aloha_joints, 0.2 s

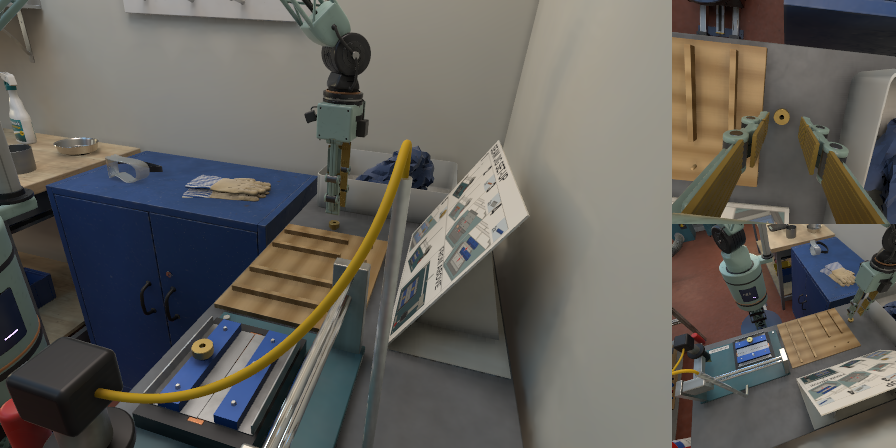R joints -38 41 96 0 43 40, 667 500 65, 0 -1 -100, 3 100 -1, 46. Torso joints 155. Camera 899 -373 439, -23 87 -44, 96 28 5
[-0.668, 0.708, 1.680, -0.007, 0.758, 0.706, 0.26, 0.155]

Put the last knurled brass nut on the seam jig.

[-0.666, 0.706, 1.685, -0.003, 0.749, 0.703, 0.26, 0.155]
